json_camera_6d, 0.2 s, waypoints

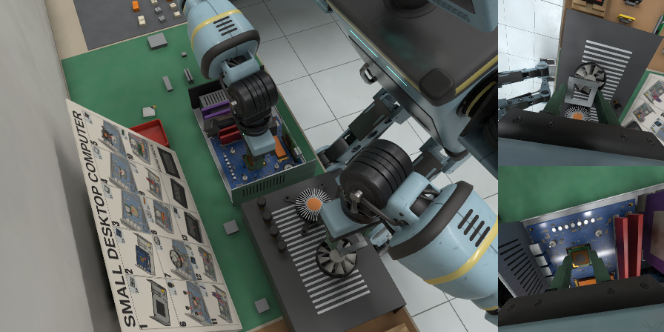R 13 -21 958, 2 52 86, -37 -79 49, 34. L 168 118 736, 2 51 86, -93 33 -17, 50. Base. Camera 1641, -2 -51 -86
{"right": {"position": [0.013, -0.021, 0.958], "rotation": [-0.928, 0.329, -0.174, -0.372, -0.790, 0.487], "gripper": 0.034}, "left": {"position": [0.168, 0.118, 0.736], "rotation": [0.372, 0.792, -0.485, -0.928, 0.331, -0.172], "gripper": 0.050}, "base": [0.000, 0.000, 0.000]}

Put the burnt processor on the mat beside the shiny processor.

{"right": {"position": [0.013, -0.021, 0.958], "rotation": [-0.928, 0.329, -0.174, -0.372, -0.790, 0.487], "gripper": 0.024}, "left": {"position": [0.168, 0.118, 0.735], "rotation": [0.373, 0.791, -0.484, -0.928, 0.333, -0.171], "gripper": 0.044}, "base": [0.000, 0.000, 0.000]}
